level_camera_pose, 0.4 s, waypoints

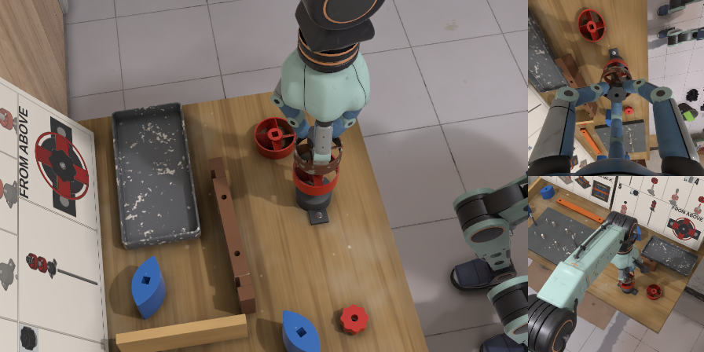R 57 677 455, 0 100 0, 85 0 -53, 23, tips 0 -20 146, 19 9 146, -15 10 145. Base. Camera 1684, -1 86 51, 100 1 0
R514669364500600500585500447023t500500500i500500500m500500500 B500500500

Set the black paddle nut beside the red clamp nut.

R514669364500600500600500500008t500514494i479487488m519492489
